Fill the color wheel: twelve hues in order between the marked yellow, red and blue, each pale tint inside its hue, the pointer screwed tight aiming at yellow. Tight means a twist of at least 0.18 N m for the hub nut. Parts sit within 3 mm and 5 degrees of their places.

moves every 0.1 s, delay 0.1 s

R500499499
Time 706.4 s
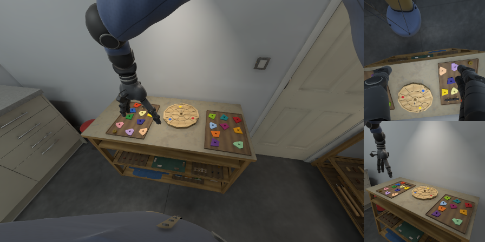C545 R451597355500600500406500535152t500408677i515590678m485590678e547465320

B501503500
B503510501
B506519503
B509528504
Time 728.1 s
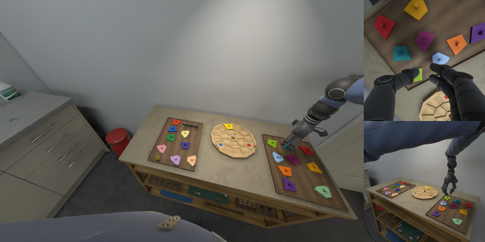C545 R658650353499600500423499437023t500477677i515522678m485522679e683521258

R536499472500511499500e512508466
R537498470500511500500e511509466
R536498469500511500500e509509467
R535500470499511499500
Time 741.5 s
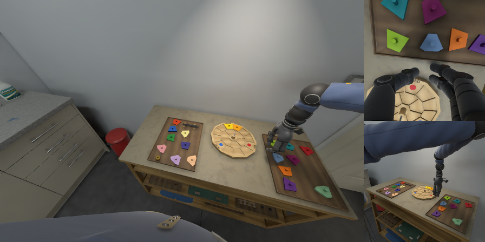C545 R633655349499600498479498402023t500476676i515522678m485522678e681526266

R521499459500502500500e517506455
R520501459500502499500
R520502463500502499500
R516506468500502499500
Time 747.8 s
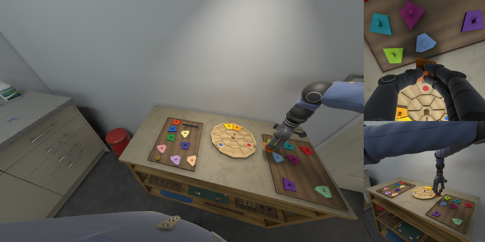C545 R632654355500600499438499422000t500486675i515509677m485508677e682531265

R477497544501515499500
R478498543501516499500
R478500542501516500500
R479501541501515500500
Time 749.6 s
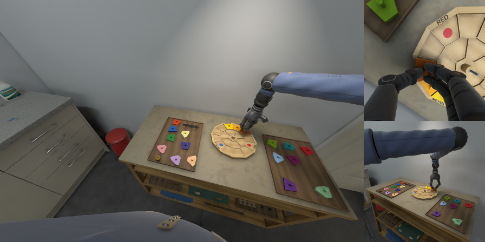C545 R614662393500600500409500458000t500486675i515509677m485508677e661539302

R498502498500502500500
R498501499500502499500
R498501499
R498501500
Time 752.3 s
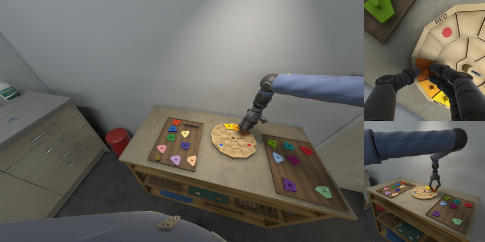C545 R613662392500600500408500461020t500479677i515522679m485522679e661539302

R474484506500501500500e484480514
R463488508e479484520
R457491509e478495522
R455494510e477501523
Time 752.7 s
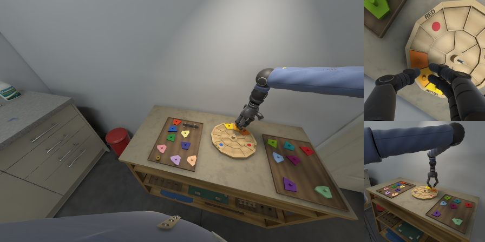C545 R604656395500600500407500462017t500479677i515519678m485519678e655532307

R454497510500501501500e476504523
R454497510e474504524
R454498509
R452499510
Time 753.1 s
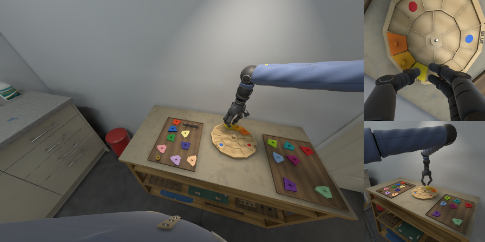C545 R582655400500600500407500463017t500479677i515519678m485519678e642532319

R451500510500501500500e468502524
R451499509e462489524
R452498509e463490522
R452498509e466499521
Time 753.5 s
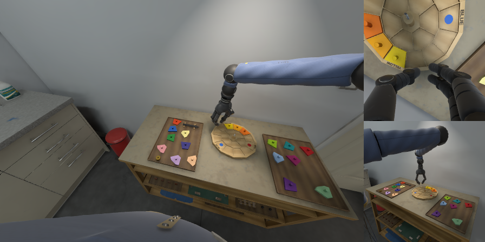C545 R564655403500600500407500464017t500479677i515519678m485519678e630530327

R453498510e467505520
R453499511e465507519
R453500511500501500500e464508518
R452498512e463507517
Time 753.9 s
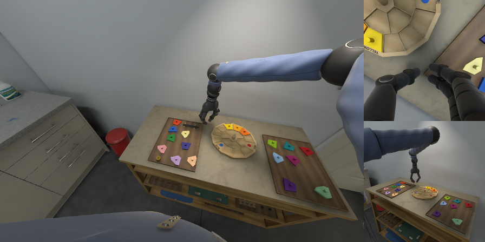C545 R544655408500600500407500464017t500479677i515519678m485519678e615531336

R452497511e461506517
R452499511501501500500e460507515
R453498512e459507514
R453499511e458508513
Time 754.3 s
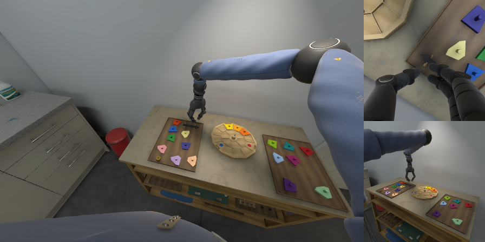C545 R523655413500600500406500465017t500479677i515519678m485519678e598533343

R453499510e457508512
R453501509e457510510
R455501510500501501500e456509509
R460504508
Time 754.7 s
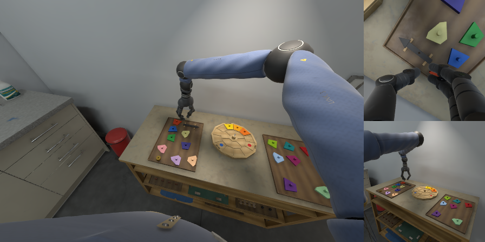C545 R503655418500600500406500466017t500479677i515519678m485519678e580535348

R469508506
R481512503501500500500
R492511501
R498509499
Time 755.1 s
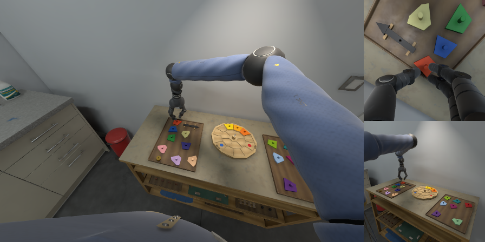C545 R490659421499600499406499466017t500479677i515519678m485519678e566540350

R500505499
R500501499
hold
hold
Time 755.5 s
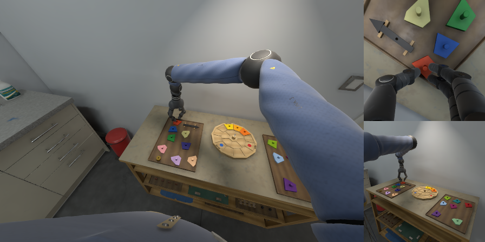C545 R490662421499600500406499466017t500479677i515519678m485519678e566542350

hold
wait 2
R501499499
hold
hold
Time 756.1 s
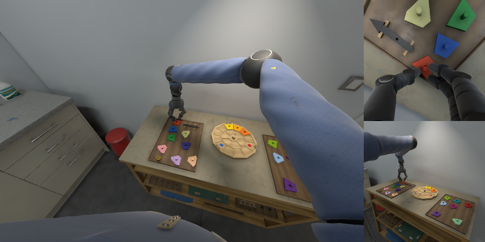C545 R490662421499600500406499466017t500479677i515519678m485519678e566542350

R499500499
R498503498
R498507497500500499500
R499509498
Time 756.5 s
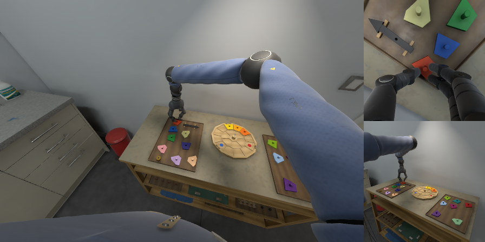C545 R490664421499600500406499466017t500479677i515519678m485519678e566542350

R499509499
R500507499
R499505499
R500502499
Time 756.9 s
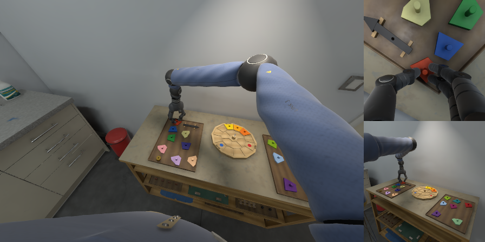C545 R489668421500600500406500466017t500479677i515519678m485519678e564545351

R500501499
R500500499
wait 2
Rt500505500i500494500m500495500
hold
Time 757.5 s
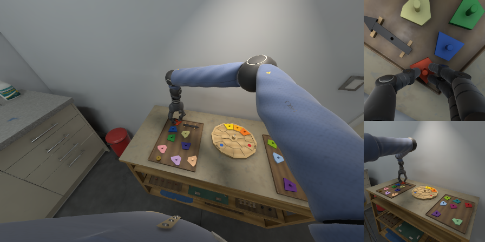C545 R489668421500600500406500466016t500480677i515518678m485518678e564546351

Rt500505500i500494500m500494500
Rt500505500i500494500m500494500
Rt500499500i500494500m500494500
Rt500499500i500494500m500494500
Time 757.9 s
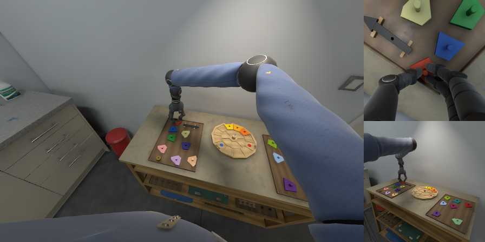C545 R490668421500600500406500466004t500485677i515511678m485512678e564546351

Rt500502499i500499499m500499499
Rt500507498i500498498m500498498
Ri500498498
hold
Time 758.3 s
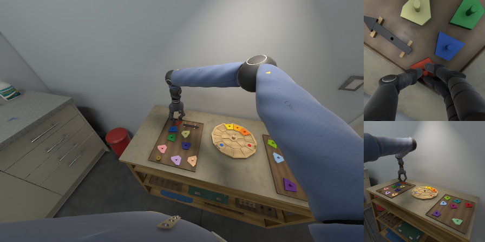C545 R489668421500600500406500466000t500486676i515509678m485509677e564546351

hold
R499497499
R499494499
R500489499
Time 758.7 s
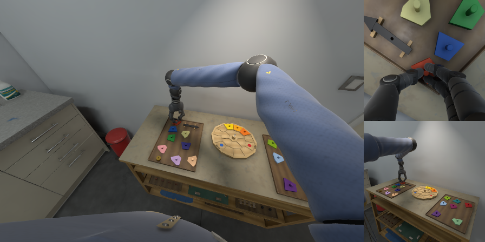C545 R489667421500600500406500466000t500487676i515509677m485509677e564545351

R500484499
R500479499
R502475498
R508473495500502500500
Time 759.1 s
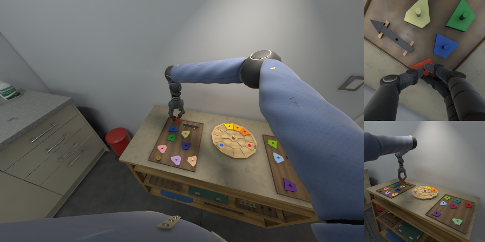C545 R490661421500600500406500466000t500487676i515509677m485509677e565542350

R516475492500504500500e519484496
R526480489500506500500e527482494
R533484488500508500500e529477493
R537489487499510500500e533482492
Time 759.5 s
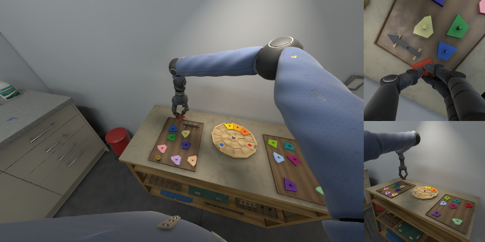C545 R500650417500600501403500475000t500487676i515509677m485509677e578530347

R539492486499510500500e537493491
R541496485499511500500e541500490
R543496485499511500500e543500488
R544497484499511500500e543501487
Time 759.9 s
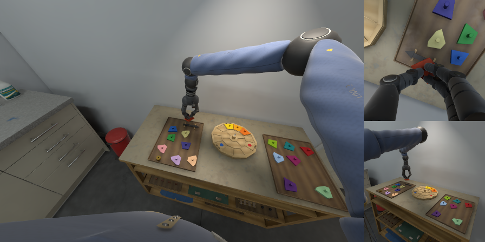C545 R516648412500600500401500489000t500487676i515509677m485509677e591528344

R543499483499511500500e542503486
R543499483500511500500e540502484
R544499483500511499500
R544499484499512499500e534494482
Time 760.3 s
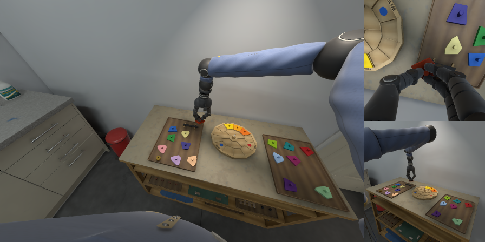C545 R538647404500600501400500508000t500487676i515509677m485509677e615527335

R544499486499512500500e530486482
R543501485499511500500e532492481
R543500484500511500500e535500479
R544501484500511500500e535504478
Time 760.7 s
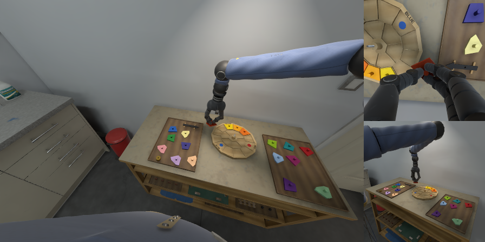C545 R555649398499600500403499523000t500487676i515509677m485509677e626524329

R544500484499511500500e534504477
R544499484499512500500e532503476
R543498484500512499500
R543498484500511499500
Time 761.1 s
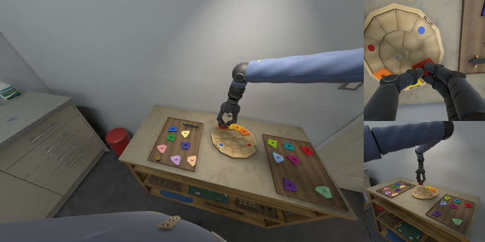C545 R575649392499600500408499540000t500487676i515509677m485509677e641523318

R543499484499511500500
R543500484499511500500e528504474
R543500485500511499500e526502474
R542501485500511499500e525504474
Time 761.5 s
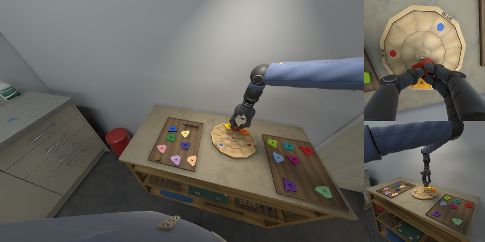C545 R596650385499600501418499557000t500487676i515509677m485509677e657525303

R541503485500511500500e523506474
R538506485500510500500
R534510486500508499500
R523516491500506499500
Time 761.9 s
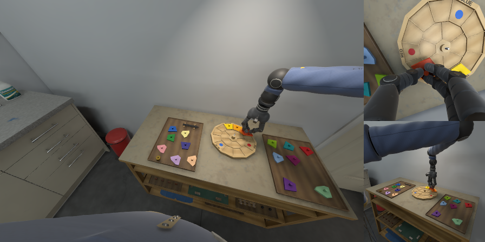C545 R612652379499600501426499567000t500487676i515509677m485509677e665527294

R512519496
R504518499
R499513500
R498508500
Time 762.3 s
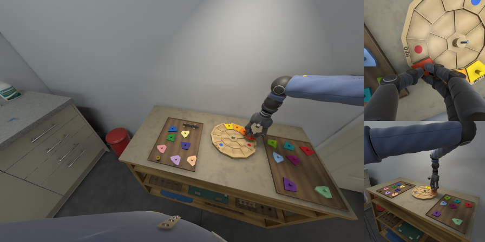C545 R617660378500600500429499570000t500487676i515509677m485509677e668532291

R498504499e499502502
R499500499500501500500
R499498500
hold
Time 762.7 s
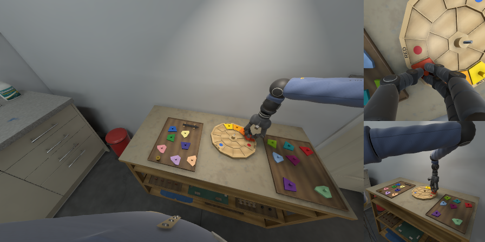C545 R617662378500600500429500571000t500487676i515509677m485509677e668533292

hold
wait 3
R497498499
hold
hold
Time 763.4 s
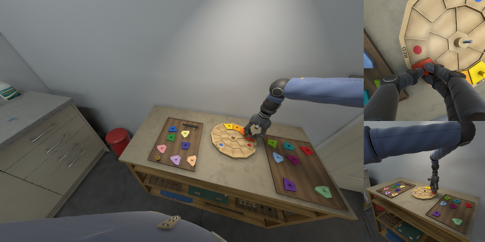C545 R617662378500600500429500571000t500487676i515509677m485509677e668533292

hold
R499499500
R500500500
R500501499
R500501499
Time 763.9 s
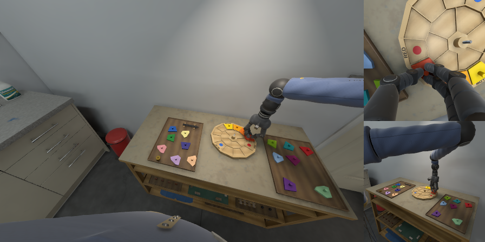C545 R617662378500600500429500571000t500487676i515509677m485509677e668533292

R499501499
R499501499
R499501499
R499501500
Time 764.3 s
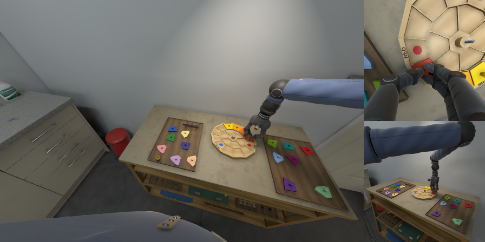C545 R617664378500600500429500571000t500487676i515509677m485509677e668534292

R499502500
R499502499
R499498499
hold
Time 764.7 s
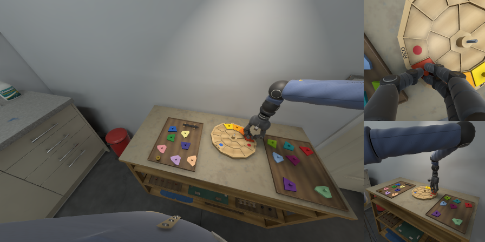C545 R617665378500600500429500571000t500488676i515509677m485509677e668535292

hold
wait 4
R499499500
R499500500
R499501500
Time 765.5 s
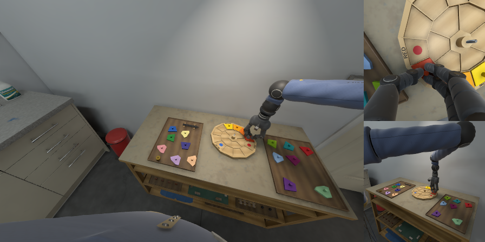C545 R617664378500600500429500571000t500488676i515509677m485509677e668535292

R499501500
R499498499
hold
R498499500
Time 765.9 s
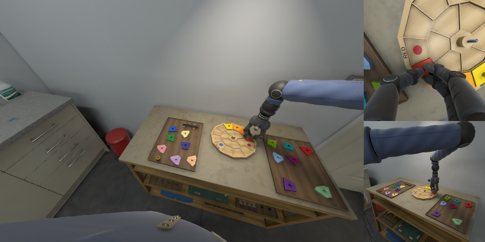C545 R617665378500600500429500571000t500488676i515509677m485509677e668535292

hold
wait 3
Rt500502499i500499499m500499500
Rt500498500i500504500m500504500
Rt500493501i500508501m500509501
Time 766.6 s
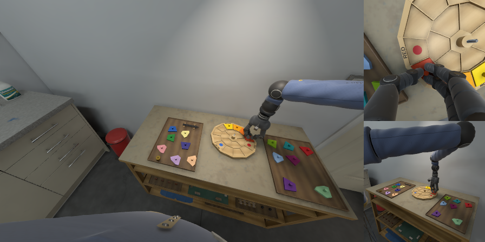C545 R617665378500600500429500571000t500487676i515509677m485509677e668535292

Rt500493501i500509501m500510501
Rt500493501i500508501m500508501
Rt500494501i500504500m500503500
hold
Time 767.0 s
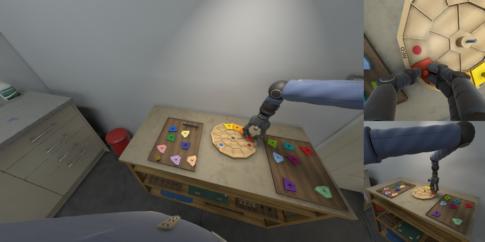C545 R617665378500600500429500571016t500480676i515519678m485519678e668535292

hold
R499498499
R499495499
R499490499
R499485499t500501500
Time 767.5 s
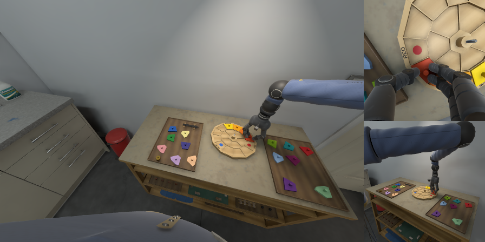C545 R617664378500600500429500571019t500478677i515519678m485519678e668535292

R505483498500503500500t500502500
R515482496500506500500
R527485492500508500500
R537490488500511500500e515498476
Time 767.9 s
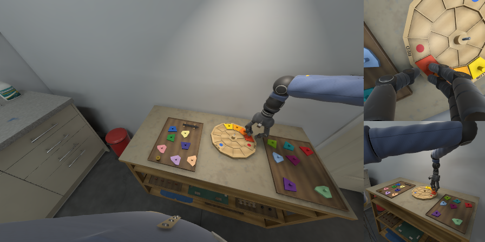C545 R620658377500600500432499574017t500479677i515519678m485519678e670532288

R543494486500513500500e516500474
R545497486500514500500e516504473
R546499486500514500500e515507474
R547499486500514499500e513507475
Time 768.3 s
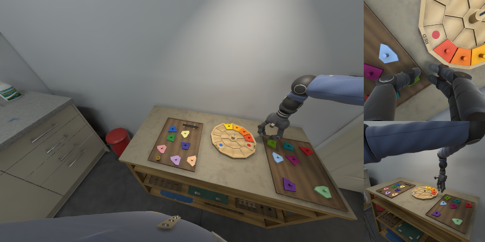C545 R638656372499600501447499585017t500479677i515519678m485519678e677532277

R546498486500514499500e512505477
R545498485500514499500e511506477
R545497486500514499500e510505478
R545499485500514499500e509507480
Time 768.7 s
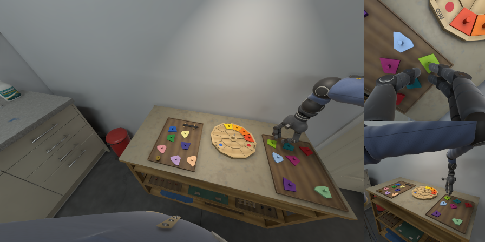C545 R659655366499600501467499594017t500479677i515519678m485519678e682533265

R546497487500514500500e507505483
R546498487500514500500e506506485
R545499487500514499500e506506486
R545500486500514499500e505506488
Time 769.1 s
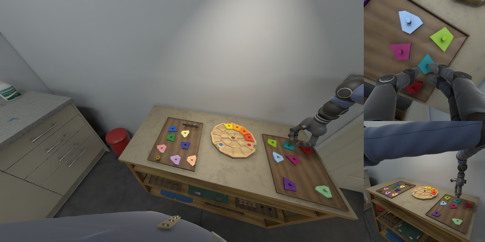C545 R682655359499600501490499600017t500479677i515519678m485519678e687535254

R540504487500513499500
R535507489500511499500
R524510493500507499500
R510512497
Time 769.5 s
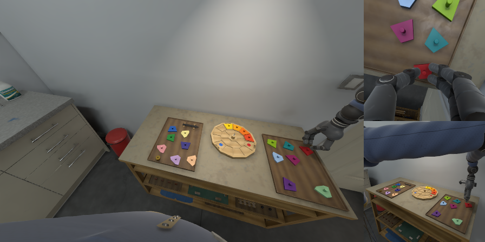C545 R700658355499600501508499600017t500479677i515519678m485519678e688538251

R501509500
R498506500
hold
R499500499
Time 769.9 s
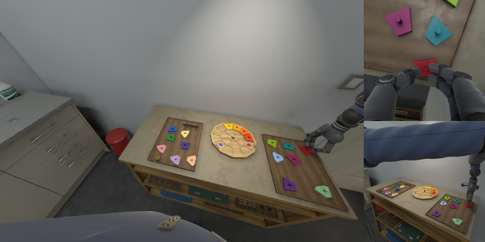C545 R701663354500600501509499600017t500479677i515519678m485519678e688540251

hold
hold
hold
R498501501
R499504501
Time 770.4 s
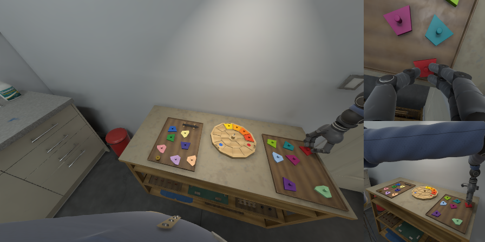C545 R701663354500600501509499600017t500479677i515519678m485519678e688540251

R499507501
R499507500
R498505500e498503507
R499503500
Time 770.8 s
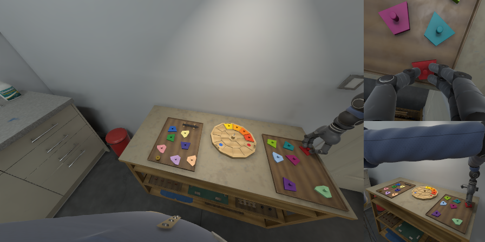C545 R701666355500600501509500600017t500479677i515519678m485519678e688542253

R499501500
R499500499
hold
hold
Rt500505500i500496500m500496500
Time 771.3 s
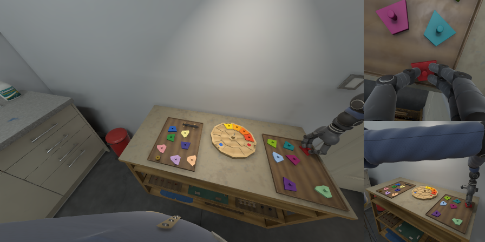C545 R701667355500600501509499600017t500480677i515519678m485519678e688542253

Rt500506500i500495500
Rt500506500i500495500m500495500
Rt500506500i500495500m500495500
Rt500506500i500495500m500495500
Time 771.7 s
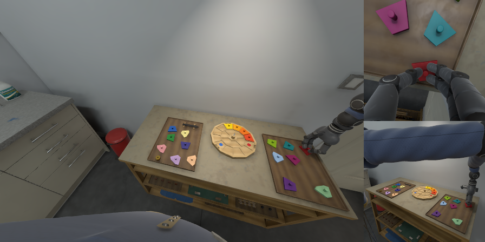C545 R701667355500600501509499600006t500486677i515514678m485514678e688542253

Rt500501500i500495500m500499500
Ri500495500
Rt500503499i500499500m500498499
Rt500507498i500498499m500495499
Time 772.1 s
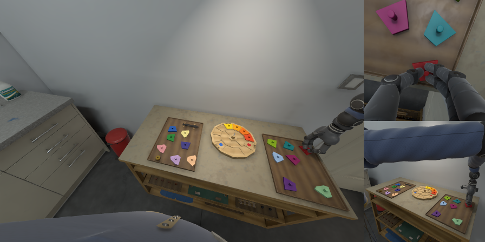C545 R701667355500600501509499600002t500487677i515509678m485514678e688542253

hold
Rt500506498
R499498499t500504498i500499499
hold
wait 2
